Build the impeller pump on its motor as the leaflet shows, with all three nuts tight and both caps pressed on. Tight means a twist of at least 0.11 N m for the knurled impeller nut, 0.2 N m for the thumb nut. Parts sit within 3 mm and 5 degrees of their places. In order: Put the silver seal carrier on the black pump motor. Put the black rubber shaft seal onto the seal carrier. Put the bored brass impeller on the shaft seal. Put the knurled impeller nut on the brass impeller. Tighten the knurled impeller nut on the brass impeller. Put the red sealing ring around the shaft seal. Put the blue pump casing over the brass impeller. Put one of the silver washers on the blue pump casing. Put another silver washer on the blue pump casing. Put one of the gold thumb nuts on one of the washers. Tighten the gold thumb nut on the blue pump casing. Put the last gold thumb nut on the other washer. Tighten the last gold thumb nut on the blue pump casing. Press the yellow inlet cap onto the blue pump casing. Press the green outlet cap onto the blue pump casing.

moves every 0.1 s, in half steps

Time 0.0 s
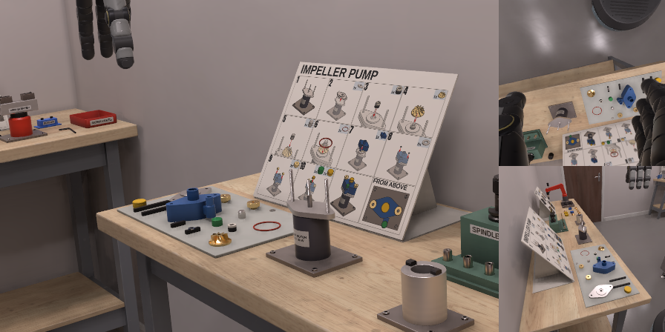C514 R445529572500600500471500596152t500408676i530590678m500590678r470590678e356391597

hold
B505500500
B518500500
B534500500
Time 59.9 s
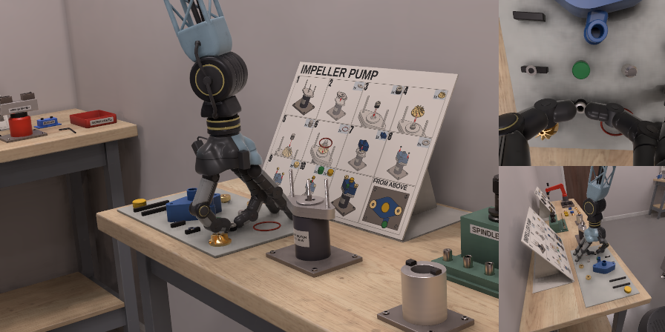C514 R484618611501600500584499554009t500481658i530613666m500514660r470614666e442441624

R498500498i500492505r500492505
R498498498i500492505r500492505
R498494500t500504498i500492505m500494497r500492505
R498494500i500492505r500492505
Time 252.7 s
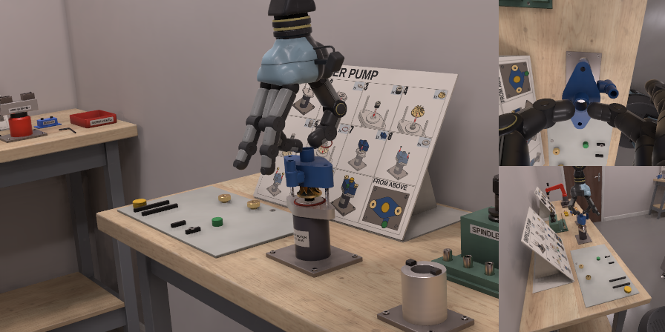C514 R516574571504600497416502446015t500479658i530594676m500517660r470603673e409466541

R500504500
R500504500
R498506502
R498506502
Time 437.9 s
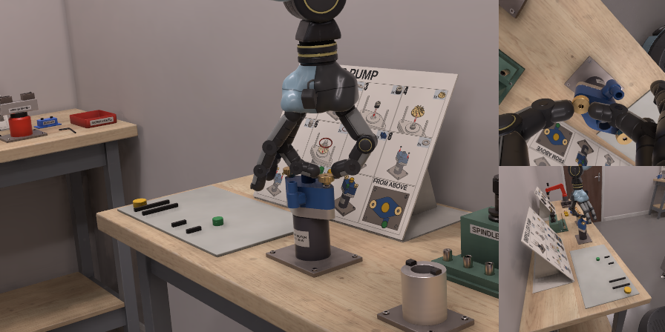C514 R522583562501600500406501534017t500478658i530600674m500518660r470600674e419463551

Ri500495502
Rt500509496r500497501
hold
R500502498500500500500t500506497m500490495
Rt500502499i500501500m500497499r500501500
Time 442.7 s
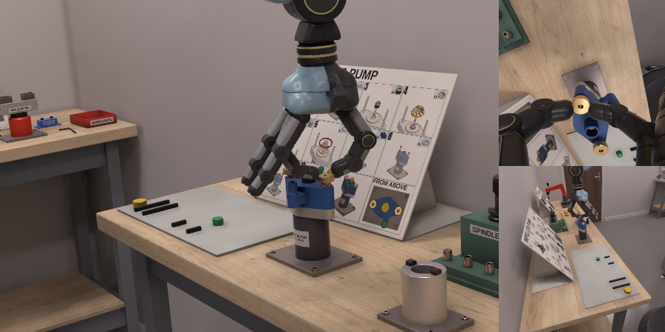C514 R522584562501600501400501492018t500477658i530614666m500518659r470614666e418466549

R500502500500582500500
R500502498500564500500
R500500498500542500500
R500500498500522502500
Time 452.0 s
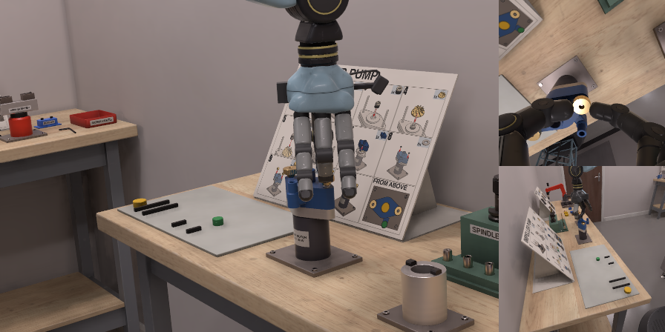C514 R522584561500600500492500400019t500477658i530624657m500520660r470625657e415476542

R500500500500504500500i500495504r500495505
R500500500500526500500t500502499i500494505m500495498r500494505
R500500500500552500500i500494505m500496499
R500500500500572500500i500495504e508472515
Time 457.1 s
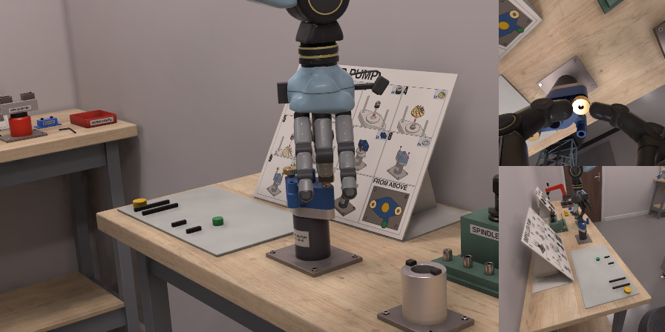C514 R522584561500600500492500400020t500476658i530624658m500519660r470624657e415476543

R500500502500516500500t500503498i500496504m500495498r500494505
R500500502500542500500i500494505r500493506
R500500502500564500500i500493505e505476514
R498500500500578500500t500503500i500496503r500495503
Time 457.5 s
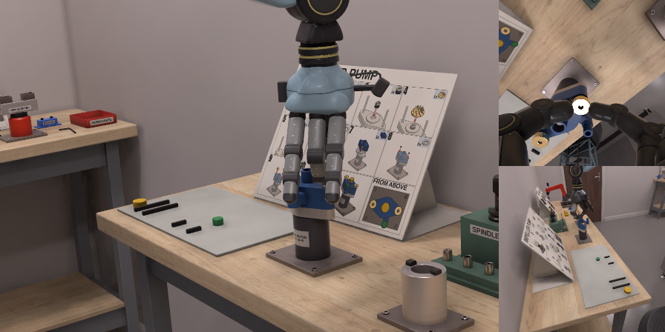C514 R522584561500600500466500406018t500477657i530617664m500518659r470617664e416474544

R500500500500586500500i500497502r500498501
R500502500500588500500r500498501
R500502500500588500500
R500502500500586500500
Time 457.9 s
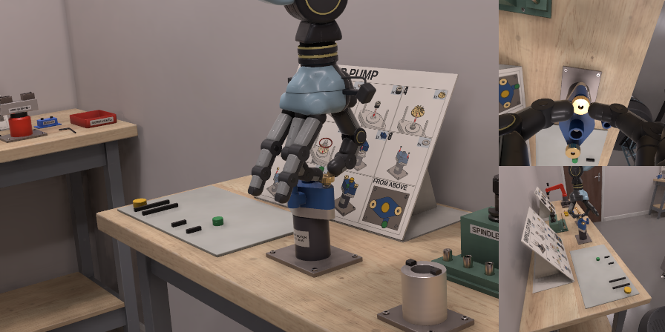C514 R522584561500600501417500445017t500478658i530614665m500518659r470614665e417468547

R500504500500586500500
R500502500500588500500
R500504500500588500500
R500504500500576500500
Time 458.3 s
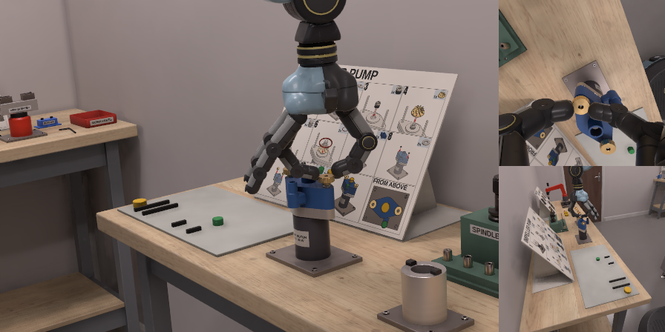C514 R522584561501600501400501506017t500478658i530614665m500518659r470614666e418464551

R500504500500558502500
R500504500500536502500
hold
hold
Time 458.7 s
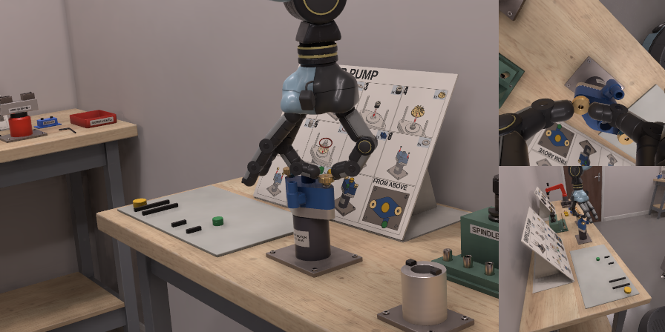C514 R522584561500600500406500535017t500478658i530614665m500518659r470614666e420462553

hold
R500504498500500500500t500501499m500498499
Rt500499500m500499500
Rm500501500
hold
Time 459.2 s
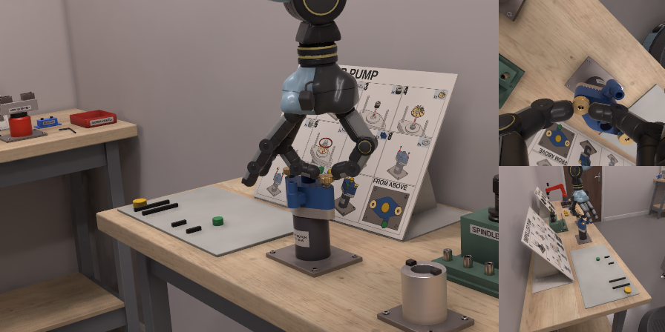C514 R522584561500600500406500535018t500477657i530614665m500518659r470614666e420462553

Rt500498500m500502500
hold
Rt500496501m500504501
Rt500497500m500504501
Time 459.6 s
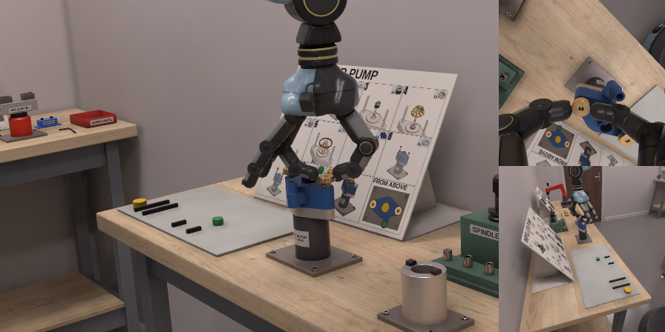C514 R522584561500600500406500535023t500475658i530614665m500521659r470614666e420462553

Rt500498500i500501500r500501500
Ri500505496r500506496
R498498500500486500500i500507494r500508494
R498498500500462500500i500507494r500507494
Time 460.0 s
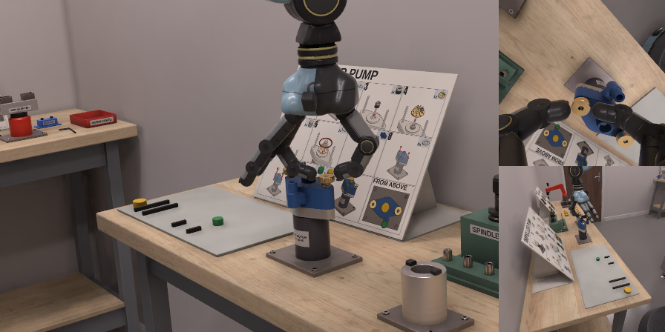C514 R522584561500600500404500528027t500473657i530619661m500523660r470620661e419462552

R500500500500440500500i500506495r500505495
R500500500500424500500i500504497r500503497
R500500500500416500500
R500498500500412500500e488530477
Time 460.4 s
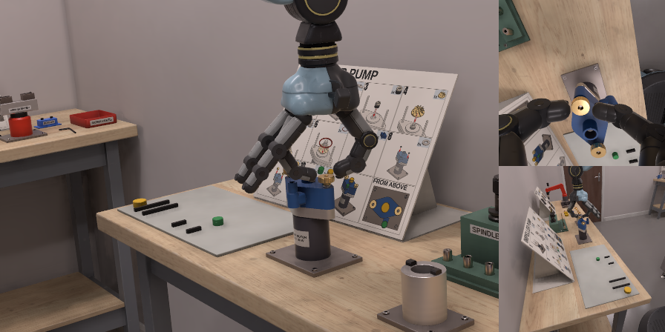C514 R522584561500600500404500472027t500473657i530625657m500523660r470624658e418466549

R500500500500412500500r500501499
R500500500500414500500
R498500500500414500500
R498500500500414498500
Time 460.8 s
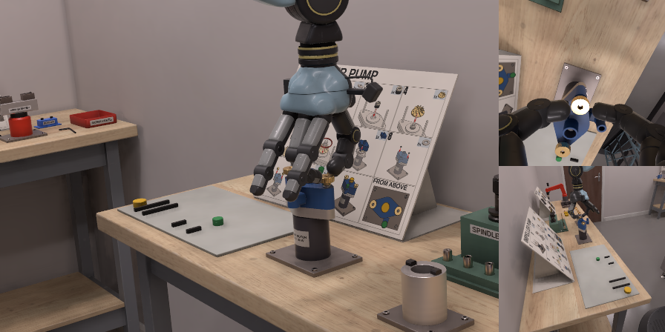C514 R522584561500600500440500420027t500473657i530625657m500523660r470624657e416472545

R500500502500412498500
R500500500500420500500
R500500500500438500500
R500500498500460500500
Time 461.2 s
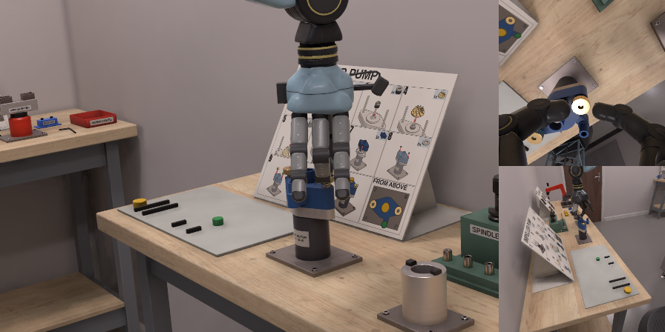C514 R522584561500600500488500401027t500473657i530625657m500523660r470624657e415475543

R498500500500482500500
R500500502
hold
hold
Rt500503500m500498500
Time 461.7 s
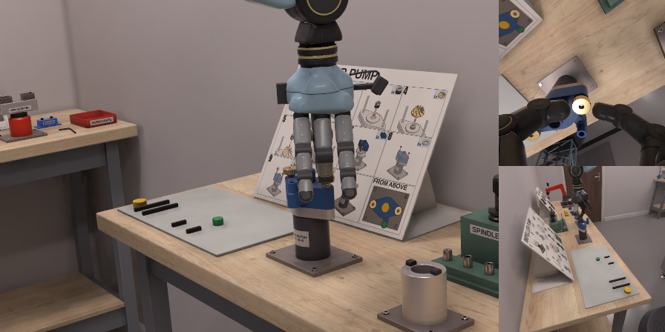C514 R522584561500600500493500400027t500473657i530625657m500523660r470624657e415476542

Rt500505500m500496500
Rm500496500
Rt500504500m500496500
Rm500496500
Rt500499500m500498499
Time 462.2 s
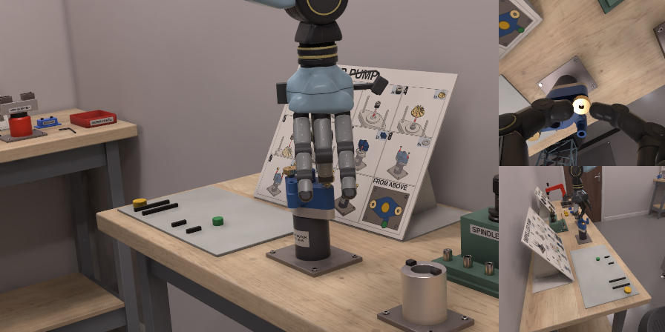C514 R522584561500600500493500400018t500478658i530625657m500520660r470624657e415476542

Rt500501499i500497502m500496498r500496504
Ri500496504r500495504
R500500500500508500500t500503499i500494505m500495498r500493506
R500500500500532500500i500493506r500493505
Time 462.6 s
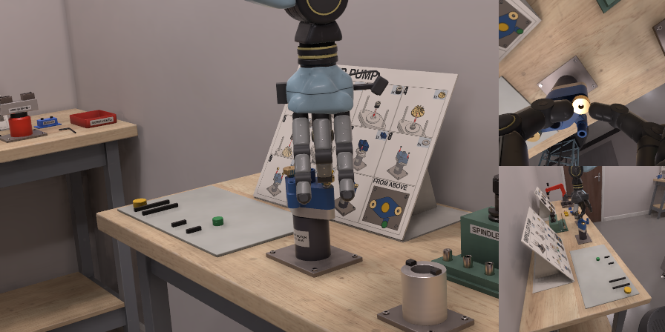C514 R522584561500600500488500401018t500477657i530619661m500519659r470619662e415476542

R500500500500556500500i500495504r500495504e507480511
R500500500500574500500r500496503
R500500500500584500500e508470519
R500500498500586500500i500499501
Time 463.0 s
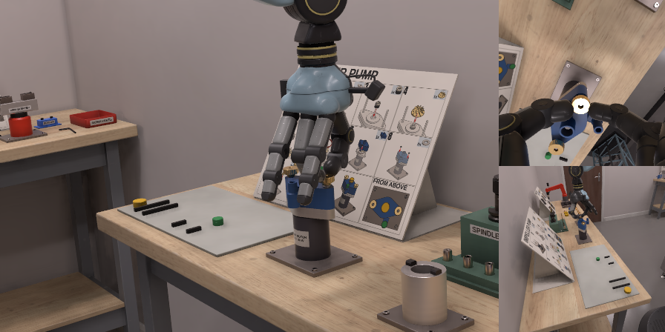C514 R522584561500600500437500422018t500477658i530616665m500518659r470614665e416471545

R500500498500586500500
R500502498500588500500
R500502498500588500500i500502498m500496499
R500502498500588500500
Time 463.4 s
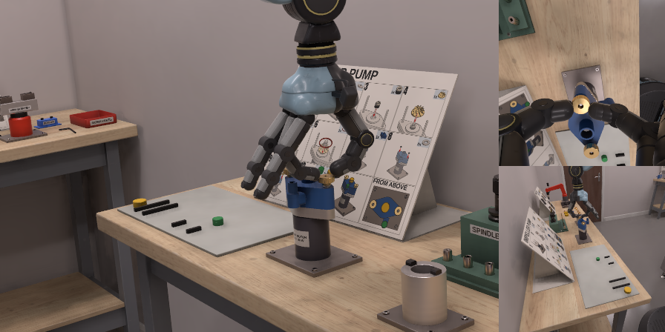C514 R522584562501600500403501475018t500477658i530616665m500518659r470614665e418466549

R500502498500588500500
R500502498500582502500i500498501
R500502498500566502500
R500502498500546500500
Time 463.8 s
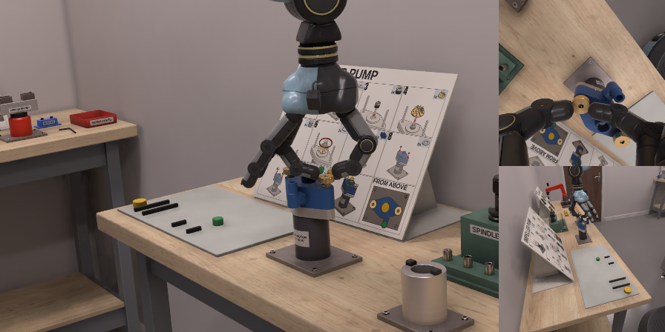C514 R522584562500600500404500529017t500477658i530614665m500518660r470614665e420462553

R500502498500522500500
R500502496500506500500
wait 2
Rt500502499i500499501m500497499
Rt500501500i500499500m500499500
Rt500499500i500500499m500501500
Ri500501499
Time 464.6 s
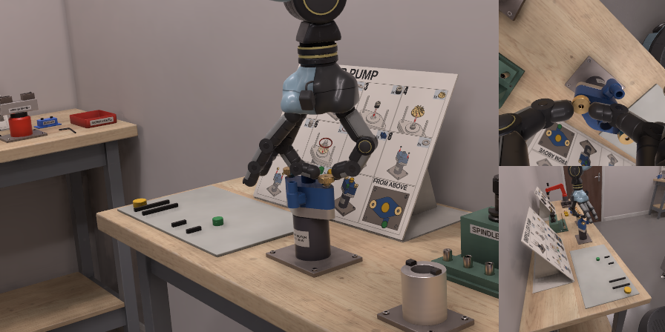C514 R522584562501600500406500535018t500477658i530613666m500519660r470614665e420461554

Rt500498500m500501500
Rt500498500m500502500
Rt500496500m500504500
hold
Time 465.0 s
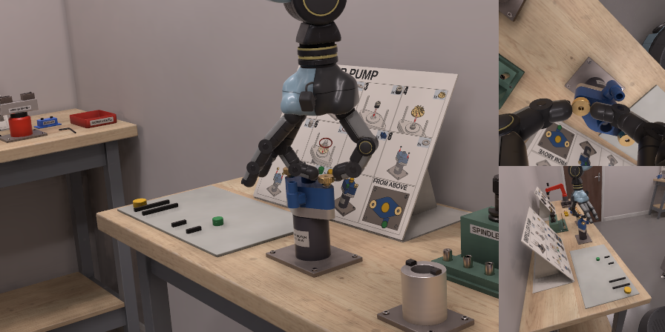C514 R522584561500600500406500535023t500475658i530615665m500521660r470614665e420461553

Rt500498500i500502499m500503500r500502498
Ri500506496r500506495
R498498502500494500500i500507495r500508494
R500498500500472500500i500506495r500507495
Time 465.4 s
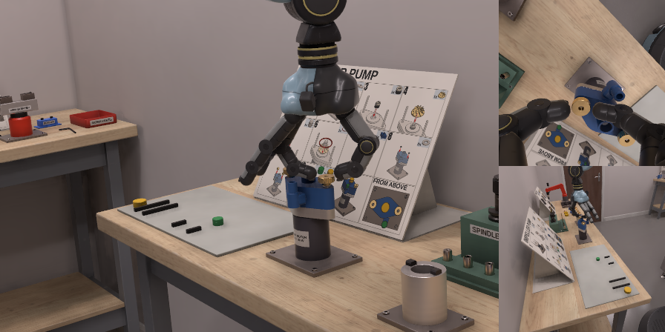C514 R522584561500600500406500533027t500473657i530620661m500524660r470619661e420461553

R500500500500450500500t500501500i500504496r500505496
R500500500500430500500
R500500500500418500500i500502498
R500500500500412500500r500501499e489532473
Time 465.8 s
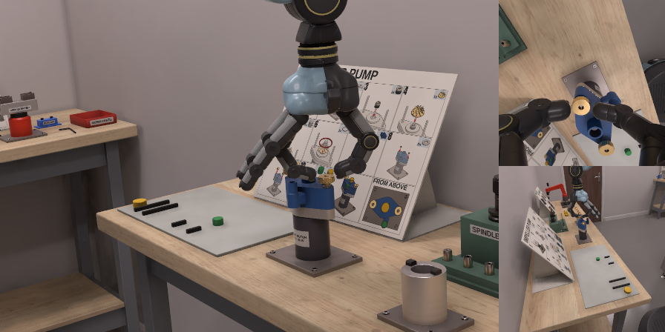C514 R522584561500600500401500486027t500474657i530624657m500524660r470624658e418465550

R500500500500412500500
R498502500500414500500
R500500502500414500500
R498500500500414500500
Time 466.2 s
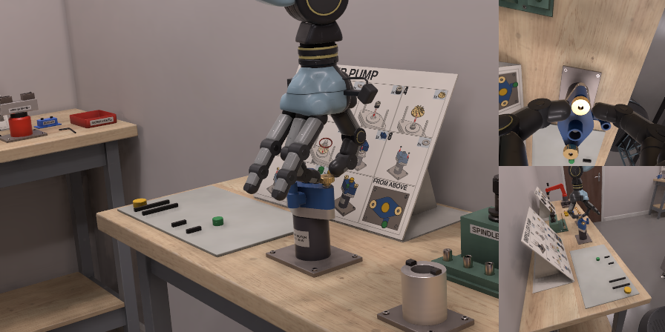C514 R522584561500600500429500429027t500474657i530624657m500524660r470624657e416471546

R500500498500414500500
R500500502500416500500
R500502502500430500500
R500500500500450500500
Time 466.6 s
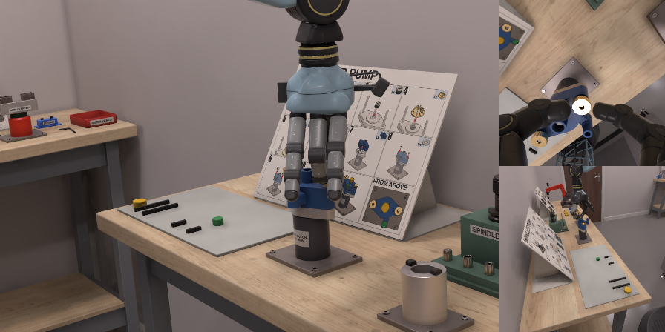C514 R522584561500600500481500402027t500474657i530624657m500524660r470624657e415475543

R500500498500474500500
hold
hold
hold
R500500500500500500500t500501500m500499500
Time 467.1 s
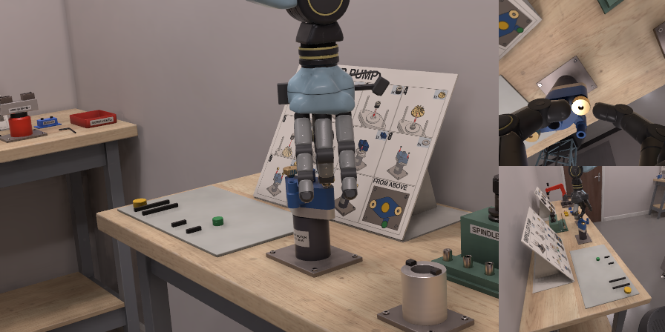C514 R522584561500600500493500400027t500474657i530624657m500524660r470624657e415476543

Rt500504500m500496500
hold
Rt500504500m500496500
Rt500499500m500496500
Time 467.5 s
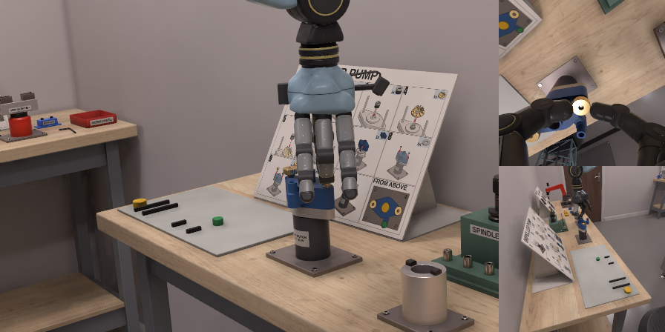C514 R522584561500600500493500400019t500477658i530624657m500520660r470624657e415476543

Rm500499500
Rt500501499i500498502m500496498r500498502
Ri500496503r500494505
R498500502500502500500t500503499i500495504m500496498r500493506
R498500502500522500500t500503499i500495504r500493505
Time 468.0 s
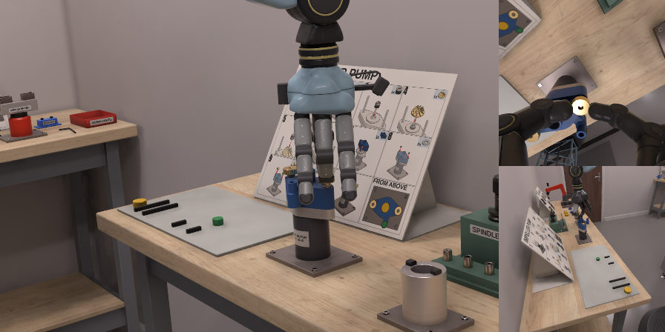C514 R522584561500600500491500400018t500477657i530620660m500518659r470619662e415476543

R498500502500546500500r500495504
R498500500500568500500i500497503r500496503e505474514
R498500500500580500500i500496503m500496499
R498500500500586500500i500496503
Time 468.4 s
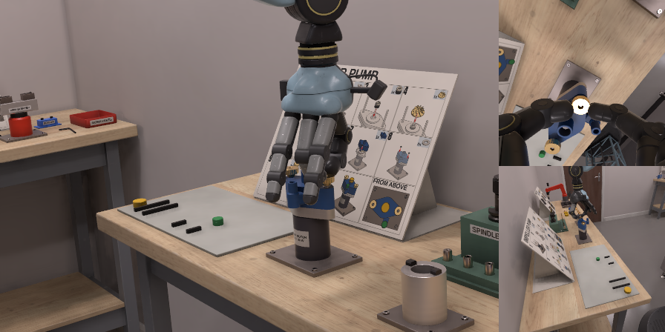C514 R522584561500600500443500418017t500477657i530616664m500518659r470614665e416471545

R500502500500588500500t500503499
R500502500500588500500
R500500500500588500500i500499501
R500500500500586500500
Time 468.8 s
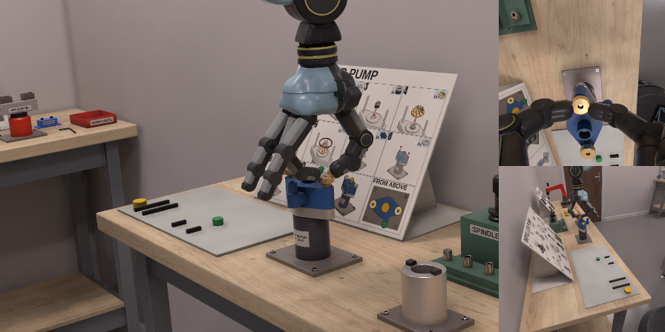C514 R522584561500600501405500469017t500477657i530614665m500518659r470614666e418467548

R500500500500586500500
R500500498500586500500
R500500498500574500500
R500500498498554500500
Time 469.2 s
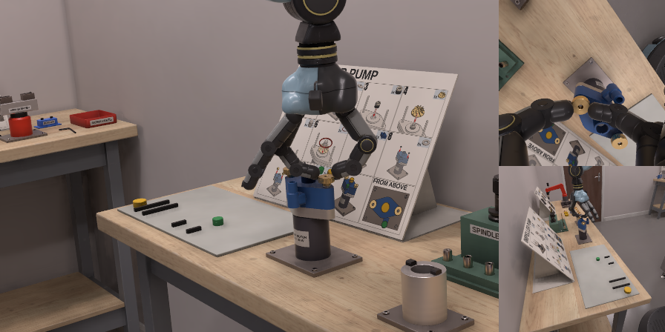C514 R522584561501600500403500526017t500477657i530614666m500518659r470614666e419462552

R500502498500532500500
hold
Rt500504499i500497502m500496499r500497502
Rt500505498i500496503m500494498r500496503
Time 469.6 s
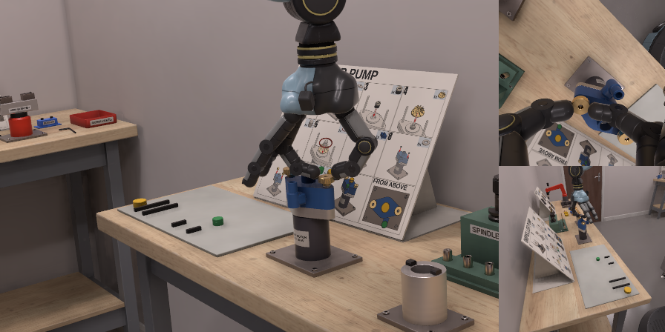C514 R522584561501600501406500535017t500477657i530612667m500518659r470612666e420461553

Ri500496503r500496503
Rt500502499i500499500m500497499r500499500
Rt500499500i500503498m500500499r500503498
Rm500501500
Rt500498500
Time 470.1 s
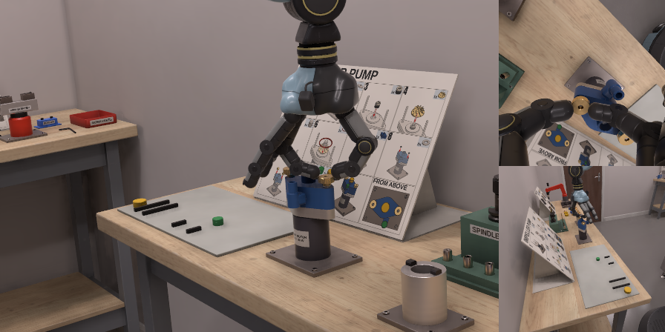C514 R522584561501600500406500535018t500477657i530613666m500518659r470613666e420461553

Rm500502500
Rt500497500m500503500
Rt500497500m500504500
Ri500502498m500503501r500502498
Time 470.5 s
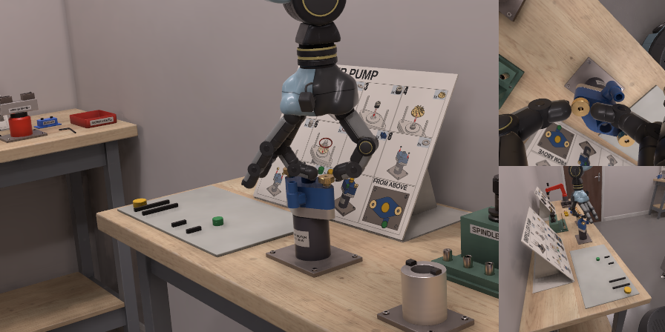C514 R522584561500600501406500535024t500474657i530613666m500522659r470614666e420461553

Rt500499500i500507495m500502501r500506495
Ri500509493m500502501r500508493
R500498500498482500500i500507494r500508494
R498498500498458500500i500504497
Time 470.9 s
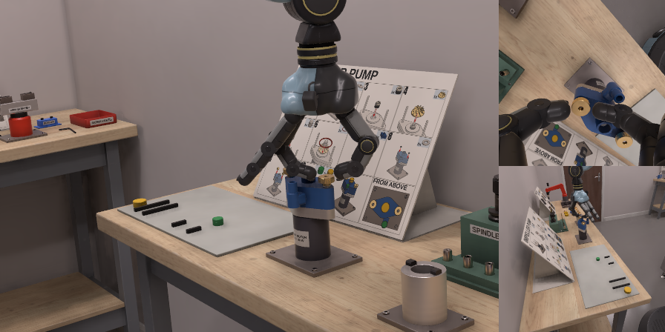C514 R522584561500600500403500526027t500473657i530620661m500524660r470623658e420461553

R498500502500436500500i500505496r500503498
R500500500500422500500
R500502500500414500500i500502498
R500500500500412500500e488532475
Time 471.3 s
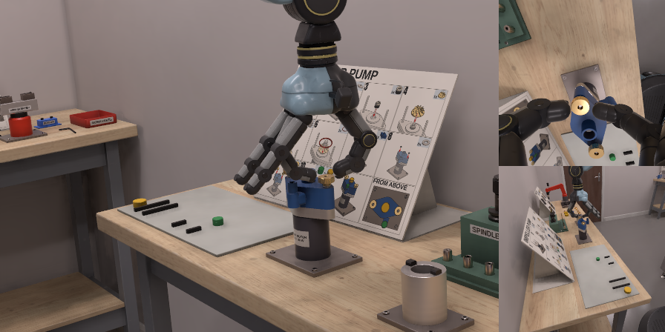C514 R522584561500600500405500469027t500473657i530623658m500524660r470624658e418465549

R500500500500414500500r500501499
R500500500500414500500
R500500500500414500500i500503497
R498502502500412500500
